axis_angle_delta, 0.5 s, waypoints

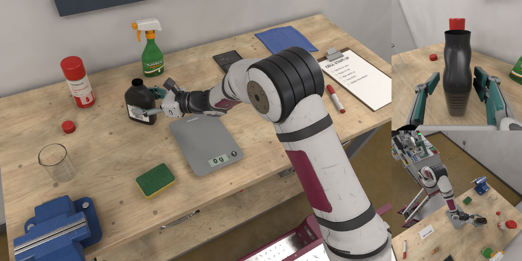R 455 -699 83, 67 -66 -35, -70 -71 0, 73. Camera 610 -82 743, -31 -53 -79, -89 45 5

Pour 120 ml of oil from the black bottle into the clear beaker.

position: 0.8 -0.8 -0.4; rotation: -0.62 0.01 -0.78 0.6; gripper: 6.8
